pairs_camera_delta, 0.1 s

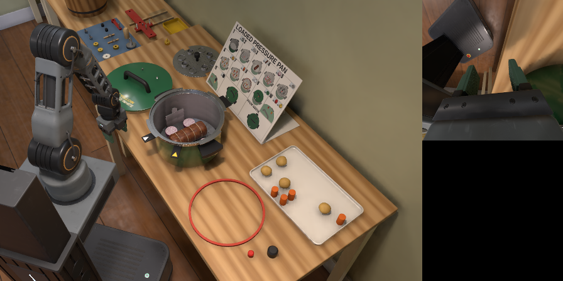R -354 -29 1536, 0 64 77, 60 -62 51, 58. Base. Camera 1254, 0 -64 -77

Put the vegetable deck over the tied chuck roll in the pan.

position x=+0 y=+0 z=+1 | base forward=+62 left=+3 turn_left=+5.9
